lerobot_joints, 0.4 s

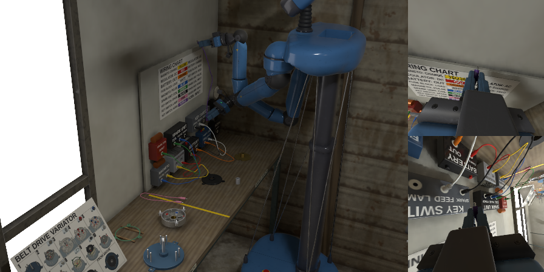R joints -8 0 117 38 -69 134, 537 -20 268, 56 66 -50, -80 60 -10, 10. L joints -38 51 128 -38 -104 1, 570 0 688, 97 0 -26, 0 -100 0, 11. Torso joints 788. Base. Camera -502 2209 1256, 39 -82 -41, -90 -43 1
{"right_j1.pos": -8.2, "right_j2.pos": -0.3, "right_j3.pos": 117.2, "right_j4.pos": 38.1, "right_j5.pos": -69.3, "right_j6.pos": 134.2, "right_grip.pos": 11, "left_j1.pos": -38.3, "left_j2.pos": 50.5, "left_j3.pos": 127.8, "left_j4.pos": -38.2, "left_j5.pos": -103.7, "left_j6.pos": 0.9, "left_grip.pos": 11, "t1.pos": 787.7, "forward.pos": 0.0, "left.pos": 0.0, "turn_left.pos": 0.0}

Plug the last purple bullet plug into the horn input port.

{"right_j1.pos": -4.4, "right_j2.pos": -0.9, "right_j3.pos": 122.0, "right_j4.pos": 35.4, "right_j5.pos": -76.4, "right_j6.pos": 120.9, "right_grip.pos": 0, "left_j1.pos": -39.3, "left_j2.pos": 45.1, "left_j3.pos": 128.9, "left_j4.pos": -38.4, "left_j5.pos": -103.7, "left_j6.pos": 4.0, "left_grip.pos": 0, "t1.pos": 787.7, "forward.pos": 0.0, "left.pos": -0.1, "turn_left.pos": 0.0}
